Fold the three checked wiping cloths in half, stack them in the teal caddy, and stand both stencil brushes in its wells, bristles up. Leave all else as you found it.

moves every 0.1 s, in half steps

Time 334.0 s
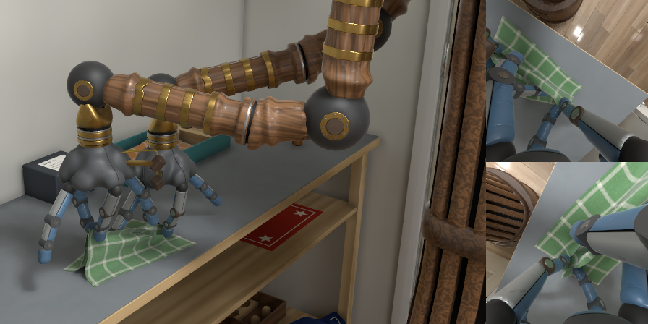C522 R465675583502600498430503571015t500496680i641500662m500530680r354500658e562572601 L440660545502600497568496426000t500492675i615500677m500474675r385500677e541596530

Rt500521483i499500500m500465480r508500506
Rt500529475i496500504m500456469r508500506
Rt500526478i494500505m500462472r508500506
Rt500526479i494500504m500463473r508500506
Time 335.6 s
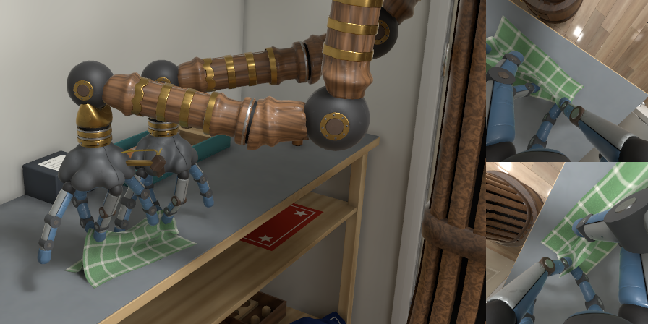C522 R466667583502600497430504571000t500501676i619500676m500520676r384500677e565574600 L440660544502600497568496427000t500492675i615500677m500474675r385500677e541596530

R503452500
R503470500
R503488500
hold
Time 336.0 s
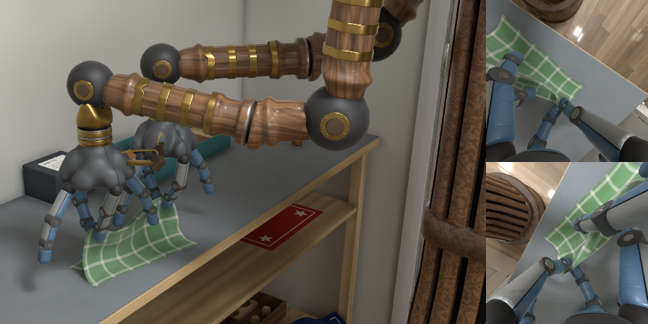C522 R466661583503600497430504571000t500501676i618500677m500520676r384500677e567575600 L440660545502600497568496427000t500492675i615500677m500474675r385500677e541596530

hold
hold
hold
hold
hold
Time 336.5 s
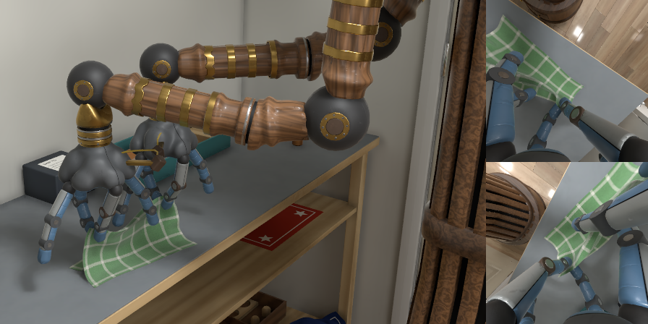C522 R466660583503600497430504571000t500501676i618500677m500520676r384500677e566575600 L440660545502600497568496426000t500492675i615500677m500474675r385500677e541596530

hold
hold
hold
hold
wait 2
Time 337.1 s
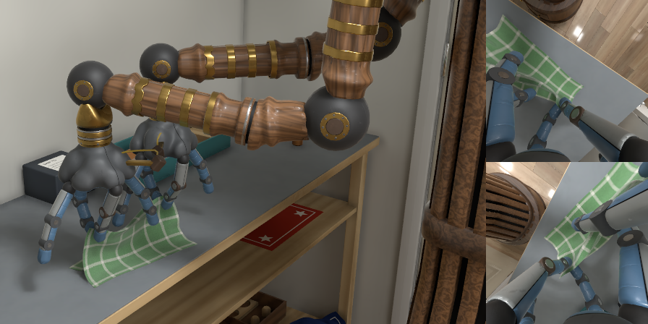C522 R466661583503600497430504571000t500501676i618500677m500520676r384500677e566575600 L440660545502600497568496427000t500492675i615500677m500474675r385500677e541596530

hold
hold
hold
hold
hold
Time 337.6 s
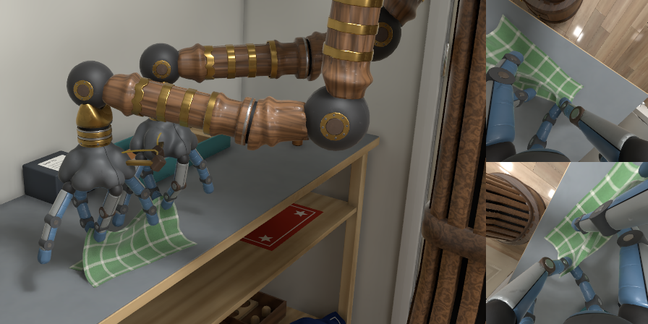C522 R466661583503600497430504571000t500501676i618500677m500520676r384500677e566575600 L440660545502600497568496426000t500492675i615500677m500474675r385500677e541596530

hold
hold
hold
hold
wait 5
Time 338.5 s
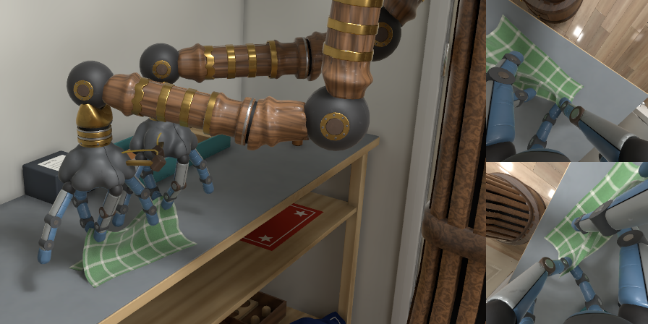C522 R466661583503600497430504571000t500501676i618500677m500520676r384500677e566575600 L440660545502600497568496426000t500492675i615500677m500474675r385500677e541596530

hold
hold
hold
hold
hold
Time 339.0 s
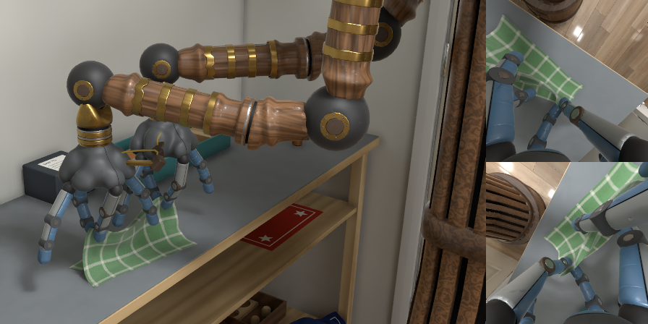C522 R466661583503600497430504571000t500501676i618500677m500520676r384500677e566575600 L440660545502600497568496426000t500492675i615500677m500474675r385500677e541596530

hold
hold
hold
hold
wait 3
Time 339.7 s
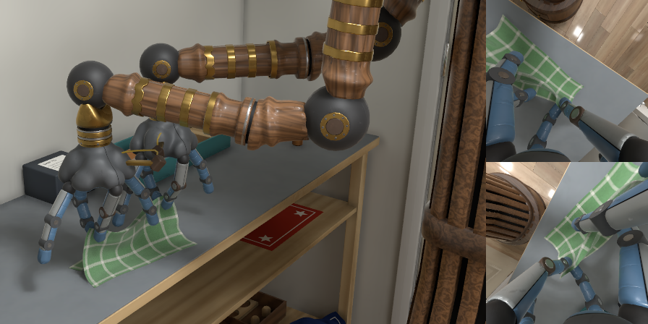C522 R466661583503600497430504571000t500501676i618500677m500520676r384500677e566575600 L440660545502600497568496427000t500492675i615500677m500474675r385500677e541596530

hold
hold
hold
hold
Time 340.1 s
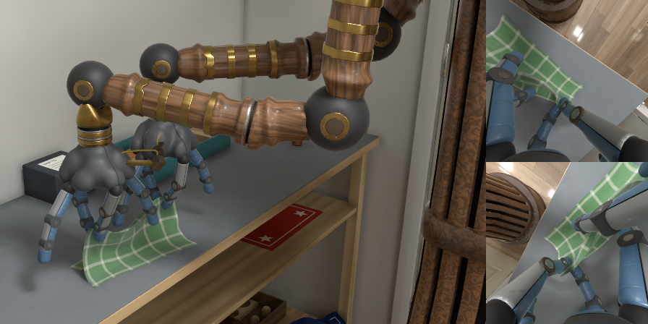C522 R466661583503600497430504571000t500501676i618500677m500520676r384500677e566575600 L440660545502600497568496427000t500492675i615500677m500474675r385500677e541596530

hold
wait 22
R490474510 L490474510
R475450520 L474450519
R464432526 L464432526
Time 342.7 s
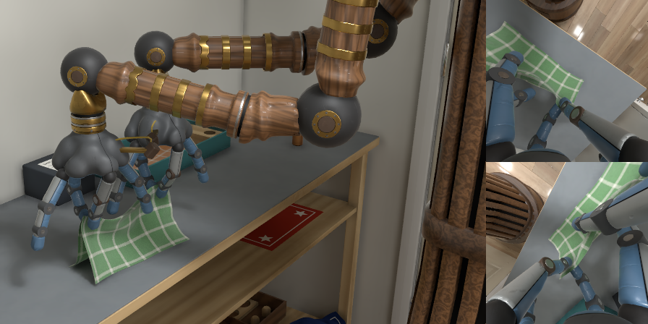C522 R462654586503600497430504571000t500501676i618500677m500520676r384500677e564573600 L436653547502600497568496427000t500492675i615500677m500474675r385500677e538595533

R459424530 L459426530
R458420531 L459420532
R463422534 L463422537
R480432552501500501500 L480432552500500500500
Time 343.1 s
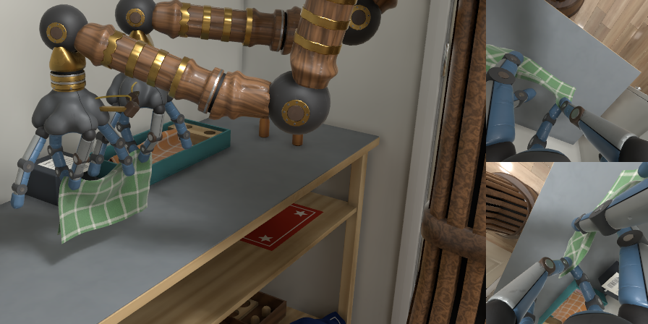C522 R453637593502600497429504571000t500501676i618500677m500520676r385500677e556567602 L427637555502600498568497427000t500492675i615500677m500474675r385500677e527593542

R500446571503500503500 L500448571501500501500
R525470586506500503500 L524470587501500504500
R543490594506500503500 L542488592503500506500
R550498595504500504500 L549496591504500504500
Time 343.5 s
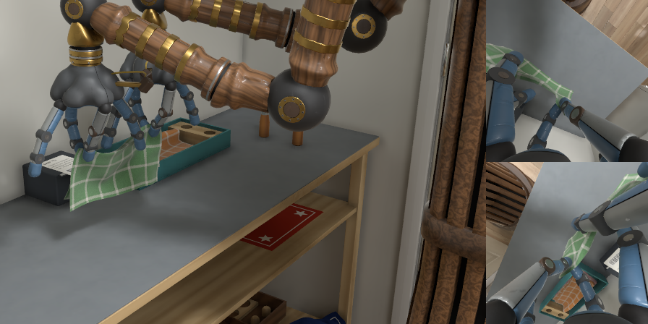C522 R458631613499600500429500571000t500501676i618500677m500520676r385500677e561573608 L432632574499600499568500427000t500492675i615500677m500474675r385500677e527593546

R550500592504500504500 L548498590505500506500
R549502594506500503500 L546500591507500505500
R548502592507500502500 L546500591507500505500
R546500594507500505500 L546500594504500504500
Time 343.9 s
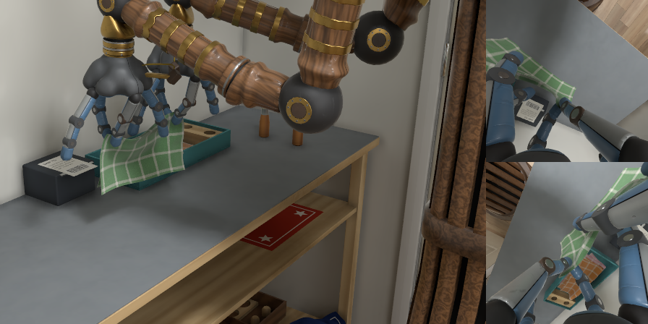C522 R468631633496600503429495571000t500501676i618500677m500520676r385500677e572580615 L442632594495600502568505427000t500492675i615500677m500474675r385500677e532594545

R545500595507500505500 L545500592504500504500
R543500596507500505500 L542498595507500505500
R540500596507500505500 L537498596508500506500
R535500599505500506500 L533498597507500507500t500476482
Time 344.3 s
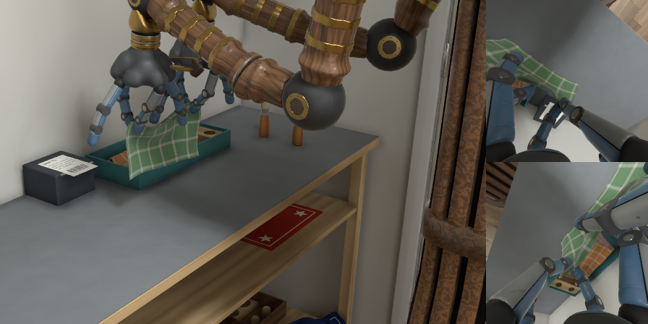C522 R476632652492599507429489570000t500501676i618500677m500520676r385500677e580585622 L449632613491600505568510427000t500492675i615500677m500474675r385500677e534594548

R529498602505500506500e512506519 L529498599507500507500
R522498603508500506500 L522498600507500507500
R515500601510500507500 L513498600507500507500
R508500602510500507500 L505496599508500509500
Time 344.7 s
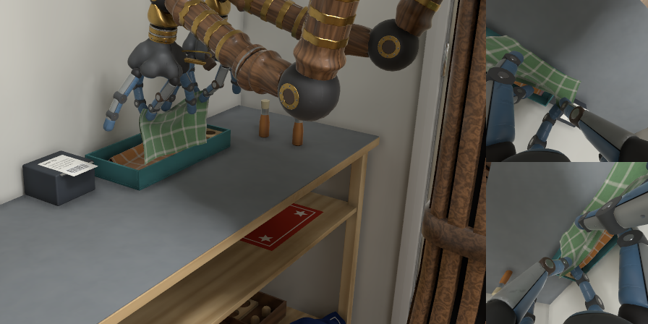C522 R480632678487598513430482569000t500501676i618500677m500520676r385500677e583586626 L453632638485598509568517428000t500492675i615500677m500474675r385500677e532592556

R499500599510500507500 L499498599510502510500e492484553
R494504593510500510500 L495504592510500510500
R496514581511498512500 L497514582510500510500
R499530555510498510500 L497530555507500510500
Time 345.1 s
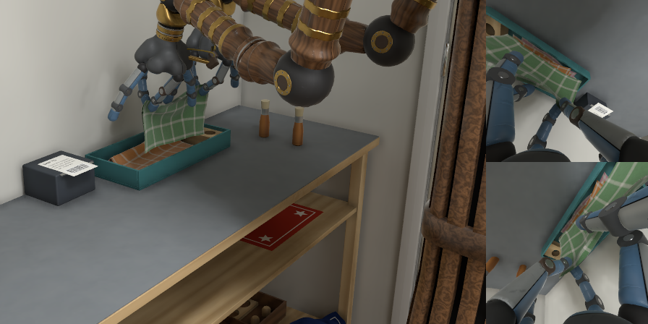C522 R479634696481597518431474567000t500501676i618500677m500520676r385500677e581585632 L452634656479597514566525429000t500492675i615500677m500474675r385500677e531589566

R500544530507500507500 L500544530507500507500
R502554511507502505500 L504554510508502506500
R504558499507500505500 L503558497508502506500
R499556496504500504500 L499558496
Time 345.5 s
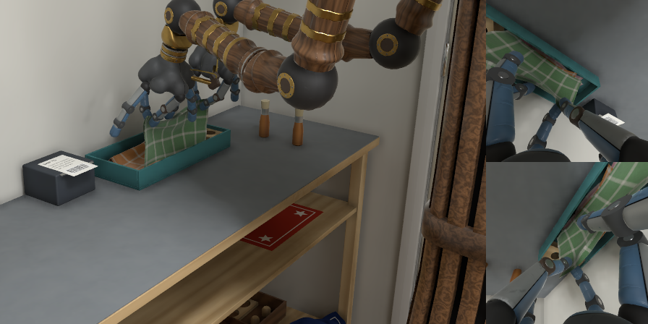C522 R479647701478595522432468566000t500501676i618500677m500520676r385500677e585586632 L452647661475595519565531430000t500492675i615500677m500474675r385500677e532590564

R492552500 L493554501501500501500
R480546511496500498500 L483542511497500497500
R471538519493500493500 L472534517493500493500
R467530523490500490500 L465528521490500490500
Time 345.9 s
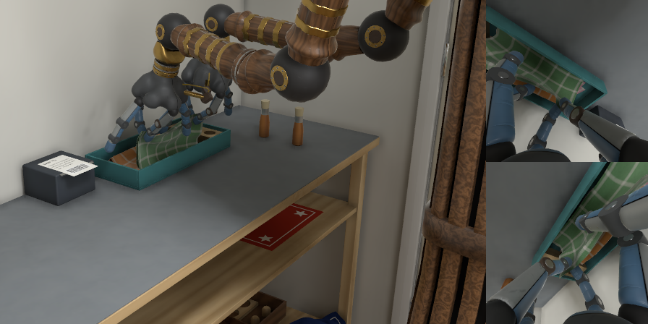C522 R474657704481596519431473567000t500501676i618500677m500520676r385500677e579583635 L447656664478596515566526429000t500492675i615500677m500474675r385500677e529587569

R467526523490500490500 L464524523490498490500
R464518523489500491500 L464516526489498491500
R461514523490500493500 L462510524489500491500
R462508524492500491500 L467504523492500491500
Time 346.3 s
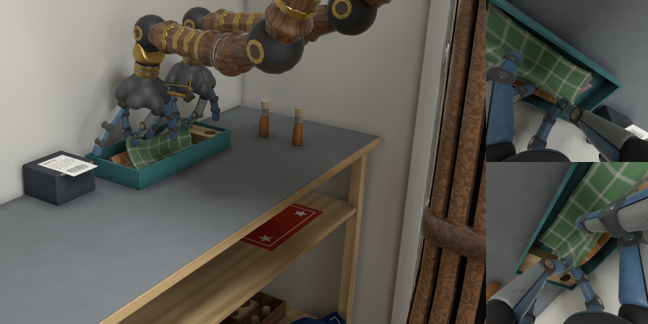C522 R466662709488599511429484569000t500501676i618500677m500520676r385500677e563571644 L439660669486599507568515428000t500492675i615500677m500474675r385500677e518578584

R469504523493500493500 L471502519493500493500
R483498514496500496500 L483500511
R497496503
hold
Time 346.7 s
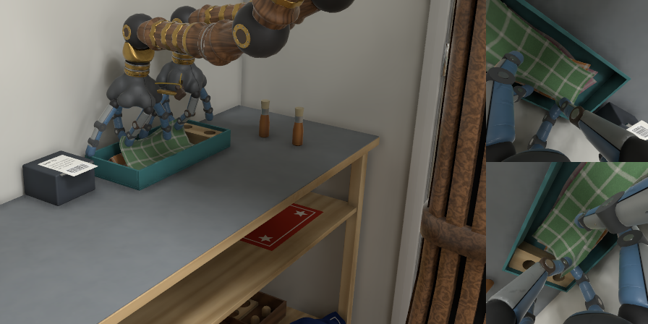C522 R462663712492599508429488569000t500501676i618500677m500520676r385500677e553560653 L435661672489599505568511428000t500492675i615500677m501474675r385500677e512572590

hold
hold
hold
hold
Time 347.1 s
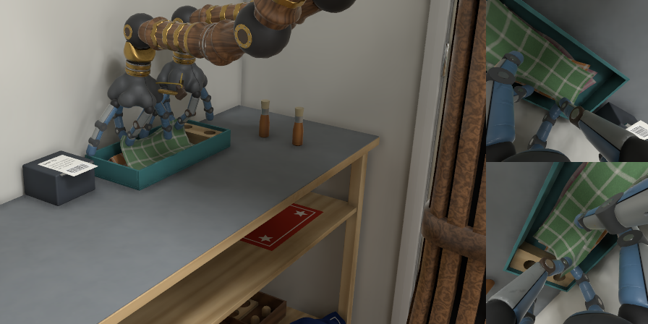C522 R462662712491599509429488569000t500501676i618500677m500520676r385500677e553561653 L436661672488599505568512428000t500492675i615500677m501474675r385500677e512572590

L499498499
R503496497
hold
hold
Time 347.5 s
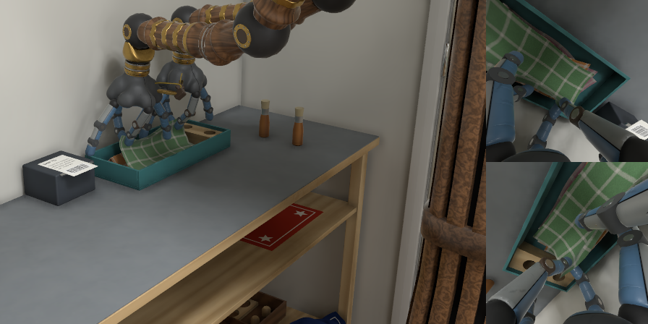C522 R462662712491599509429488569000t500501676i618500677m500520676r385500677e553561653 L435661671488599505568512428000t500492675i615500677m501474675r385500677e512572590

hold
hold
hold
hold
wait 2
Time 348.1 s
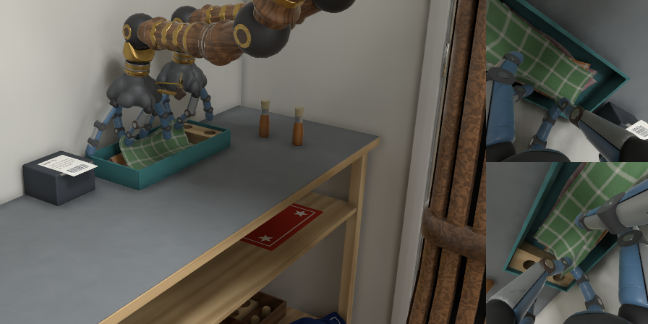C522 R462662712491599509429488569000t500501676i618500677m500520676r385500677e553561653 L435661672488599505568512428000t500492675i615500677m500474675r385500677e512572590

hold
hold
hold
hold
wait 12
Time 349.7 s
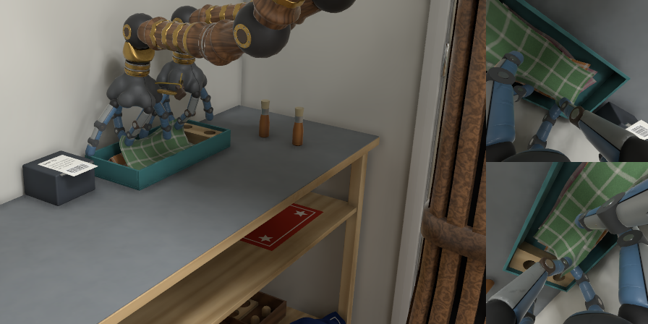C522 R462662712491599509429488569000t500501676i618500677m500520676r385500677e553561653 L435661671488599505568512428000t500492675i615500677m500474675r385500677e512572590

hold
hold
hold
hold
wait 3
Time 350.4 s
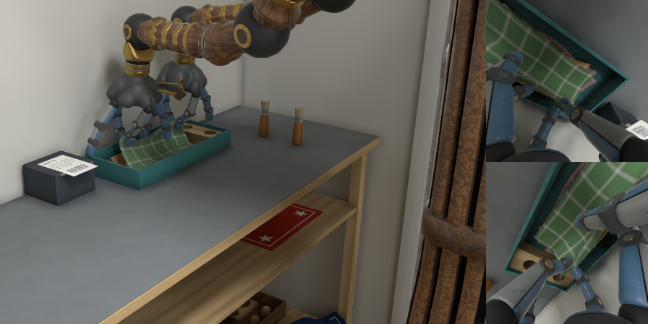C522 R462662712491599509429488569000t500501676i618500677m500520676r385500677e553561653 L435661671488599505568512428000t500492675i615500677m500474675r385500677e512572590

hold
hold
hold
hold
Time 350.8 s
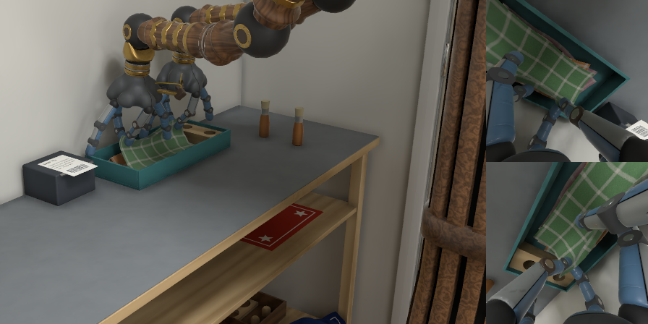C522 R462662712491599509429488569000t500501676i618500677m500520676r385500677e553561653 L435661671488599505568512428000t500492675i615500677m500474675r385500677e512572590

hold
hold
hold
hold
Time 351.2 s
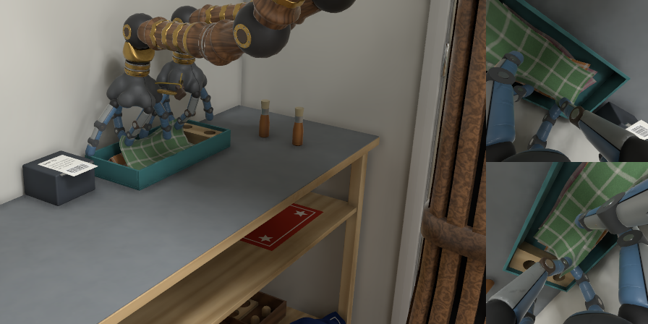C522 R462662712491599509429488569000t500501676i618500677m500520676r385500677e553561653 L435661671488599505568512428000t500492675i615500677m500474675r385500677e512572590

R501496499t500521483i502500498m500467477r497500499 L501498499t500482486i503500499m500530481r496500498
R500496500t500499495i513500492m500484490r485500492 L500498500t500502498i514500493m500516492r485500492
R499496501t500474503i519500489m500506501r483500491 L497496503t500528504i520500489m500498501r473500484
R499494501t500466505i521500486m500516504r474500483 L497494503t500538504i522500487m500490504r479500487
